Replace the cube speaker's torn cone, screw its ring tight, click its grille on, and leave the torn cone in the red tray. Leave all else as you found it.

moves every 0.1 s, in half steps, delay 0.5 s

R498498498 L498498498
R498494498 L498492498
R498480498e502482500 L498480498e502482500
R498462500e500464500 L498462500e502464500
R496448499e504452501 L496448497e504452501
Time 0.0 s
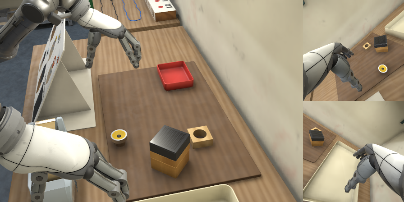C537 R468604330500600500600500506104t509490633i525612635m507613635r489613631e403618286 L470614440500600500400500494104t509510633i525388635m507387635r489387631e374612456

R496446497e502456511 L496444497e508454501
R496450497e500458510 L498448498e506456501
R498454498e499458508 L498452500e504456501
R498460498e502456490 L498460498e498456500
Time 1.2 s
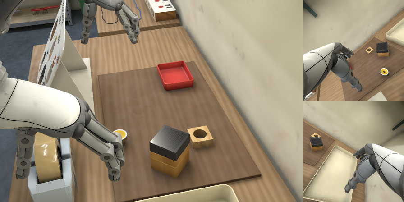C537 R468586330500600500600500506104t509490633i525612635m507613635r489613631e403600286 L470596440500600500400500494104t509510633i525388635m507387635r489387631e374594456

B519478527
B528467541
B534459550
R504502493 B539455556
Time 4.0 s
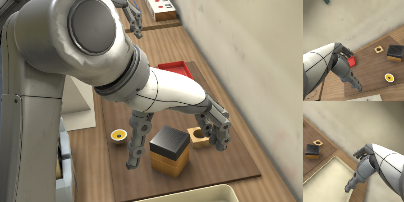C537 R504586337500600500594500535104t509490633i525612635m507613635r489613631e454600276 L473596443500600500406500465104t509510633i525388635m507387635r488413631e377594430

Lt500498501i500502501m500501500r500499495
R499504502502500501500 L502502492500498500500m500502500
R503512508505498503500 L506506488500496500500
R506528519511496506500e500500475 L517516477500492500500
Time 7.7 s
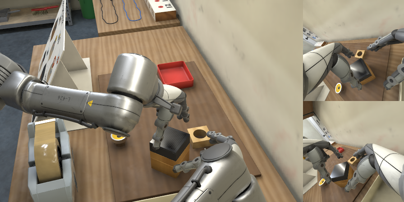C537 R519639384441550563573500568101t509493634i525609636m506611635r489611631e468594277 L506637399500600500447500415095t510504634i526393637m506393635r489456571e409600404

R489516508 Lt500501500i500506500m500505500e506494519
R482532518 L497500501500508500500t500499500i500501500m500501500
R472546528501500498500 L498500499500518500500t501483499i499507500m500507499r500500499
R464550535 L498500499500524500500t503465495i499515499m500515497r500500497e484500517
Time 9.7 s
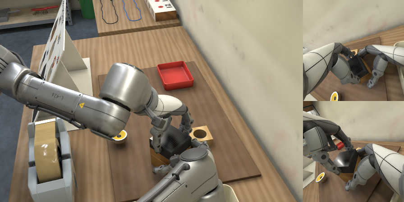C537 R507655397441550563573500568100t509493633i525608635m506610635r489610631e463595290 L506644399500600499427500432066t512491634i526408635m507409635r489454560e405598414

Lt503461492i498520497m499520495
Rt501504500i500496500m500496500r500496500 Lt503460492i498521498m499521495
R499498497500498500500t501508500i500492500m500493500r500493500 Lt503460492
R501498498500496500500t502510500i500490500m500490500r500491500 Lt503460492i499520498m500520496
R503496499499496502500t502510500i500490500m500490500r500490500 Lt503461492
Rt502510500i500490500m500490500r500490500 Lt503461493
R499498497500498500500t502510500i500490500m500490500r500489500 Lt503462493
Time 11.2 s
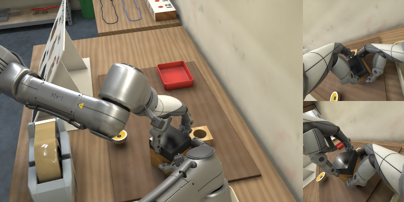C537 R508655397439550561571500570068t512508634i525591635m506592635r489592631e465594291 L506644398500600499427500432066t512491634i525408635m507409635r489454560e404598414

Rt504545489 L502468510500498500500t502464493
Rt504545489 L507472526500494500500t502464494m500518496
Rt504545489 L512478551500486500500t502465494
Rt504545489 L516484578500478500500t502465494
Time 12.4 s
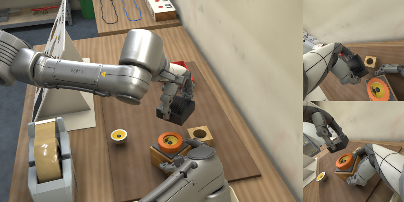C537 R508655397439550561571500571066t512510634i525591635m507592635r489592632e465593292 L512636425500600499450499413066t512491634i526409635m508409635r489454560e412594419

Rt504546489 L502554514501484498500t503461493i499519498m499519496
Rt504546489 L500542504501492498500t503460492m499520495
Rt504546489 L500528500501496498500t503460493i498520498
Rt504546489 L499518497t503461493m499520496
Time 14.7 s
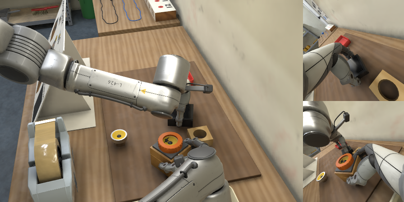C537 R508655397439550561571500571066t512510634i525591635m507592635r489592631e465593292 L516659443500600500485500401076t511497634i526404636m507404636r489454560e425590413

Rt504546489 L488426453500516500500t500499500r500501502e477508509
Rt504546489 L483436428501536503500r500500501e461514514
Rt504546489 L481452420501560503500e448514527
Rt504546489 L483472430499582502500e436506548
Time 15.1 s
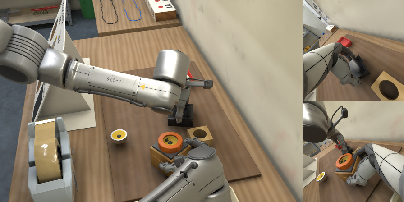C537 R508655397439550561571500571066t512510634i525591635m507592635r489592631e465593292 L516653443501600500485500401073t511494634i526405636m507405636r489455568e423590414

Rt504545489 L485488447499596502500e435490568
Rt504545489 L488494458497600501500e444476581
Rt504545489 L492496464497600501500e455462590
Rt504545489 L492496469497600501500e470450592
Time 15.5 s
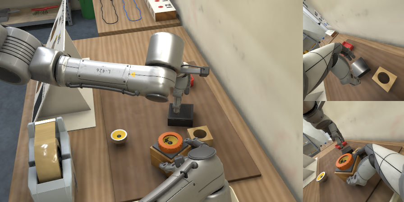C537 R508655397439550561571500571066t512510634i525591635m507592635r489592631e465594292 L513639432501600500468501405072t511493634i526405636m507405636r489456571e415593418

Rt504546489 L492498473497600501500e487436595
Rt504546489 L492498476496598500500e506420596
Rt504546489 L493498478496598500500
Rt504546489 L495498479496598500500
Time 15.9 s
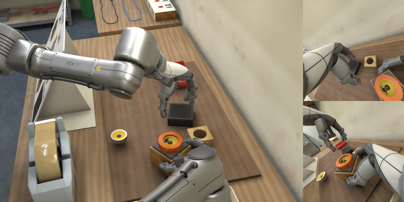C537 R508655397439550561571500571066t512510634i525591635m507592635r489592631e465593292 L511636421500600501416500446072t511493634i526406636m507405636r489456571e403589433

Rt504546489i499474496 L494498481496600500500
Rt504546489 L495498484496598503500e588388544
Rt504546489 L496496487498596504500e593414512
Rt504546489 L498496483496598503500
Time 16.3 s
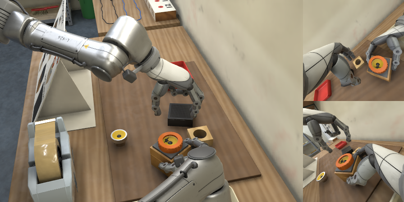C537 R508655397439550561571500571066t512510634i525591635m507592635r489592631e465593292 L509636415499600502401499513072t511493634i526406636m507405636r489456571e404574452

Rt504546489 L498496478496600503500
Rt504546489 L496496478496600503500
Rt504546489 L498496478499598502500
Rt504546489 L497498480499598502500
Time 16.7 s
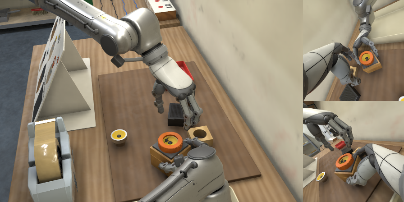C537 R508655397439550561571500571066t512510634i526591635m507592635r489592631e465593292 L508637412500600502434499575072t511493634i526406636m507405636r489456571e419553461

Rt504546489 L497500480501598503500
Rt504546489 L497500480501600503500e588490418
Rt504546489 L495500479501600503500e583488415
Rt504546489 L495500479503598504500e570492417
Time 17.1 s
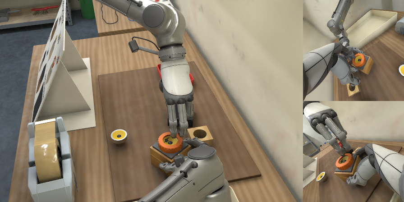C537 R508655397439550561571501570066t512510634i526591635m507592635r489592631e465593292 L507637408501600501499499600072t511493634i526406636m507405636r489456571e435551452

Rt504546489 L495502479504596502500e556496423
Rt504546489 L496504482502592501500e544496433
Rt504546489i497474496 L497504485502578501500
Rt504545489 L497506489502562501500
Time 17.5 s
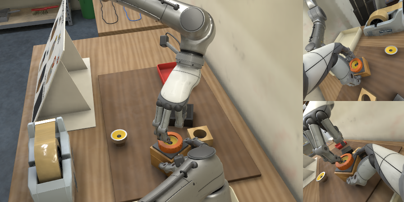C537 R508655397439550561571501570066t512510634i526591635m507592635r489592631e465593292 L507637404501600499564500576072t511493634i526406636m507405636r489456571e451550438

Rt504545489 L497510492502542501500
Rt504545489 L497520496502522501500
Rt504545489 L498524499502508501500
Rt504545489 L497520501
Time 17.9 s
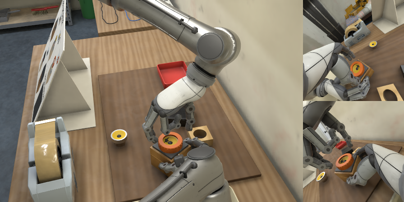C537 R508655397439550561571501571066t512510634i526591635m507592635r489592631e465593292 L506638400500600499598500520072t511493634i526406636m507405636r489456571e459549426

Rt504545489 L498512499
Rt504546489 L498504499501500498500
Rt504546489
Rt504545489
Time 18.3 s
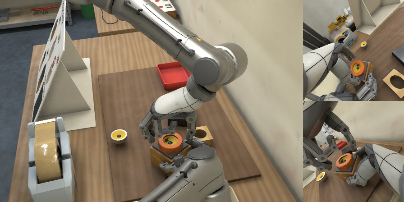C537 R508655397439550561571500571066t512510634i525591635m507592635r489592631e465593292 L505641399499600500600501494072t511493634i526406636m507405636r489456571e461551421

Rt504545489
Rt504545489
Rt504545489
Rt504545489 L497500501
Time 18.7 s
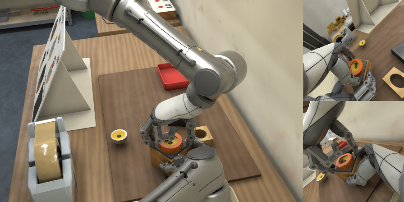C537 R508655397439550561571500571066t512510634i525591635m507592635r489592631e465593292 L505643399500600500600500494072t511493634i526406636m507405636r489456571e461552420

Rt504545489
Rt504545489
Rt504545489 L499498502
Rt504545489
Rt504545489 Lt500498500i500501500m500502500
Rt504545489 L498498499t501494500i500505500m500505500
Rt504545489 Lt501491501i500508500m500508500
Rt504545489 Lt502490501i500510500m500510500
Rt504545489 L500498500498498499500t502489500i500510500m500511500
Rt504545489 L500498500498492499500t500499500i500501500m500501500
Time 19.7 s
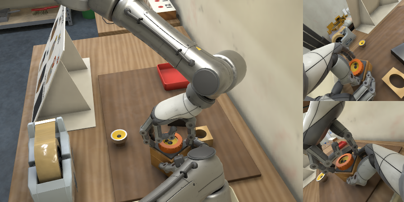C537 R508655397439550561571500571066t512510634i525591635m507592635r489592631e465593292 L505644399500600500600500494071t511493634i526406636m507406636r489456571e461552420

Rt504545489 L497498501500484500500t501484497i499508499m500507498r500500498
Rt504545489 L498498499500468500500t502468492i498516497m499515495r500500497
Rt504545489 L498498499500450500500t504459488i498520496m499520494r500500497
Rt504545489 L497498501500422500500t503461488m499519494r500500497e480504530
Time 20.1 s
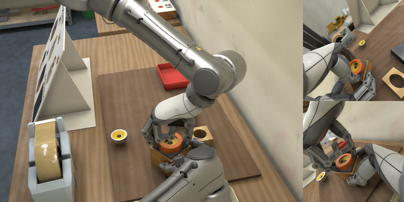C537 R508655397439550561571500571066t512510634i525591635m507592635r489592631e465593292 L505643399500600500600500494053t513484635i526414636m507415636r489456571e461552420

Rt504545489 L497498501501398498500t504458486i497524495m499523493r500500497
Rt504545489 L497498501498386499500t504458486r500500497
Rt504545489 L497498501498384499500t504458486r500499497e432512582
Rt504545489 L497498501498384499500t504457486r500499497
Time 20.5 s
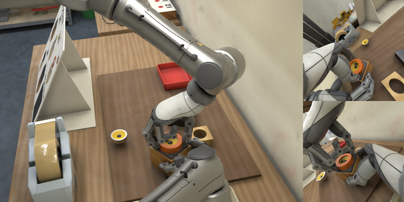C537 R508655397439550561571500571066t512510634i525591635m507592635r489592631e465593292 L506643399500600500599500516050t513482634i526415635m507415635r489456568e459553422

Rt504545489 L497498501499382497500t504459487i498522495m500521494r500499497
Rt504545489 L497500501497384496500t504460488m500520494e402512580
Rt504545489 L497500501497384496500t503462489i498520496m500519495r500499498
Rt504545489 L496500500499390497500t503463490m500518495e406524546
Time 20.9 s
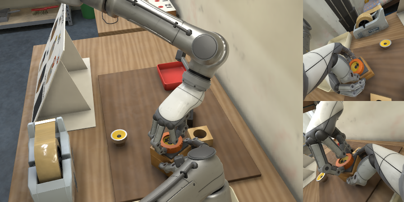C537 R508655397439550561571500571066t512510634i525591635m507592635r489592631e465594292 L506643399500600501560499580050t513482634i526416635m506417635r489456564e449554436

Rt504545489 L496500498499396497500t503465490i497519496r500499499e397560516
Rt504545489 L496500495499398497500t503466491m500517495
Rt504545489 L497500494500394496500t503466491i497518497e390620447
Rt504545489 L498500495500390496500t503465490
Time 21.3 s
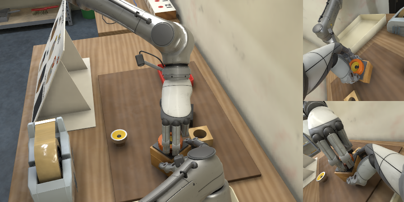C537 R508655397439550561571500571066t512510634i525591635m507592635r489592631e465594292 L506643399499600501481499598050t513483634i527416635m507417635r489455561e431556453

Rt504545489 L498498495502384496500t503464490
Rt503545489 L498498495504382497500t503463490i498519496m499518495
Rt503545489 L498498495504382497500t503461489i498520496m499519495
Rt503545489 L500498496504384497500t503461489
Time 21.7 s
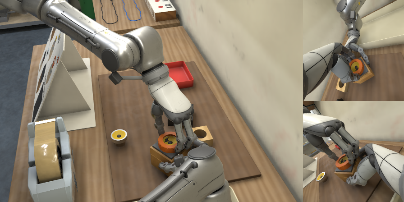C537 R508655397439550561571500571066t512510634i525591635m507592635r489592631e465593292 L506643399498600500419499559050t513483634i526416635m507417635r489454560e410572451

Rt503545489 L499500493504384500500t503461489e540536376
Rt503545489 L499498493504412500500t503461489e550508436
Rt503545489 L500498496504458500500t503462489
Rt503545489 Lt503463490m500518495
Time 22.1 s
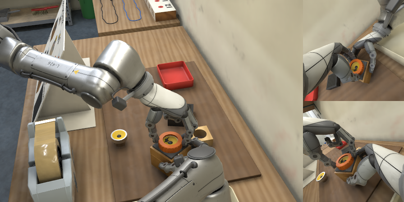C537 R508655397439550561571500571066t512510634i525591635m507592635r489592631e465593292 L505643400500600498402499480050t513483634i526416636m506417635r489454560e397596424

Rt503545489r500494499 L499498497502498501500t503463490
Rt503545489 Lt503463490
Rt503545489 Lt502465491i498518496m500517495
Rt503545489r500493500 Lt501483497i499509499m500508498
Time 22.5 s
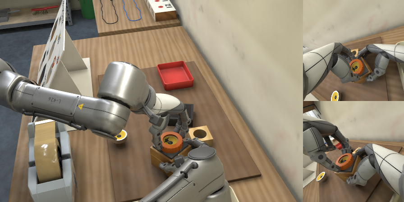C537 R508655397439550561571500571066t512510634i525591635m506592635r489592631e465593292 L505643399501600499431500428050t513483634i526416636m506417635r489454560e402600407

Rt503545489 L500498496500502500500t500501500i500500501m500501500
Rt503545489 L500498496500506500500i500499500m500499500
Rt503545489 L499498497500510500500
Rt503545489 L499498497502524501500t500499500i500500499m500499500
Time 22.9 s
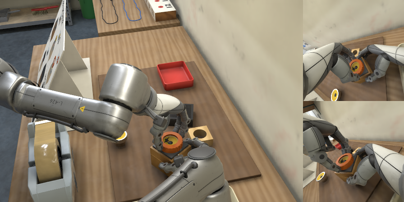C537 R508655397439550561571500571066t512510634i525591635m506592635r489592631e465593292 L505643399500600500432500427050t513483634i526416635m506417635r489454560e403600407

Rt503545489 L499498497502544501500t500501500i500499500m500499500e487486554
Rt503545489 L501498498500570500500t499505500i500495500m500495500r500501501
Rt503545489 L499498502498594499500t499508499i500492500m501492499r500502505
Rt503545489 L497498501498610499500t499508500i500491500m501490500r500503507e496430640
Rt503545489 L497498501498616499500m501494500r500502507
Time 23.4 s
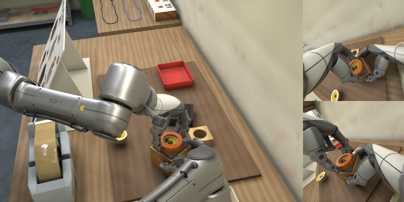C537 R508655397439550561571500570066t512510634i525591635m506592635r489592631e465593292 L505643399500600500428500431054t513485634i526414636m506415636r489454560e402600409

Rt503545489 L499498502497618501500t500502500m500498500r500500505
Rt503545489 L500496500496618503500i499500500r500500504
Rt503545489 L499494502497610501500
Rt503545489 L500494504497598501500i500501500e615358556
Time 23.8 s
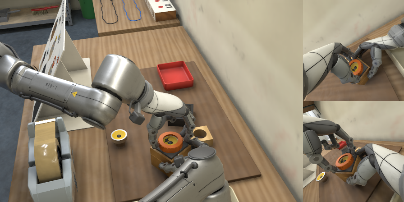C537 R508655397439550561571500570066t512510634i525591635m506592635r489592631e465593292 L506643399500600501402500478067t512491634i526407636m506408635r489456564e399592431

Rt503545489 L499496506496590503500
Rt503545489 L502494505498588504500
Rt503545489 L501492498499592502500
Rt503545489 L501492494498598504500
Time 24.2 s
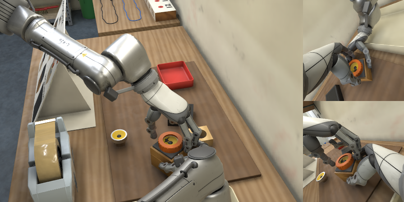C537 R508655397439550561571500570066t512510634i525591635m506592635r489592631e465593292 L505644398500600502419499559074t511494634i526404636m507404635r489457571e414565455

Rt503545489 L499494493498608504500
Rt503545489 L500496496500616504500
Rt503545489 L500496496501618503500
Rt503545489 L500496496501616503500e588492397
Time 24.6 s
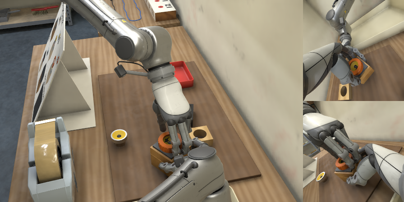C537 R508655397439550561571500571066t512510634i525591635m506592635r489592631e465593292 L505644400501600501471499596074t511494634i526404636m507404635r489457571e433550455

Rt503545489m500487498 L499498497504618502500
Rt503545489 L498496499504618502500
Rt503545489 L498496499504618502500e546492425
Rt503545489 L498496499504592502500
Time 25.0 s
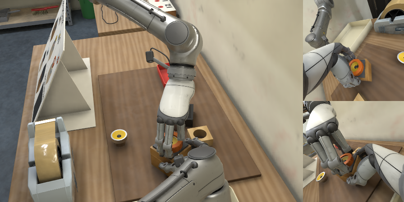C537 R508655397439550561571500570066t512510634i525591635m506592635r489592631e465593292 L505643399501600499547500589074t511494634i526404636m507404635r489457571e449551439

Rt503545489 L501496498504548500500
Rt503545489 L498498499
Rt503545489
Rt503545489
